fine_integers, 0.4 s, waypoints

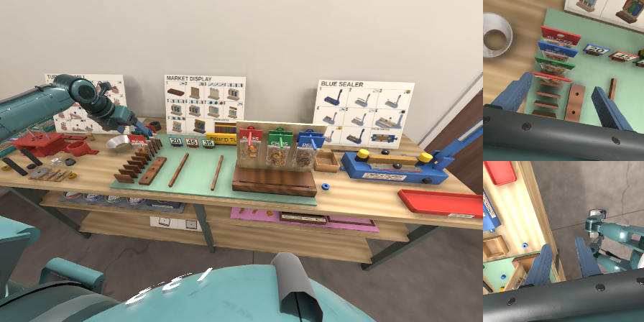R 366 -342 333, -1 0 -100, -99 -14 1, 35. L 524 546 168, 49 7 -87, 14 -99 0, 88. Base. Head 14 42. Camera 111 20 487, 72 18 -67, 24 -97 0
36595,-34193,33264,23703,-20558,-110,3491,52431,54559,16796,-29983,-2184,-7932,8809,0,0,0,2448,7314

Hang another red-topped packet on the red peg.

36594,-34199,33259,23699,-20554,-113,3491,52847,56447,16136,-29945,-2182,-7951,8808,1,1,0,2475,7324
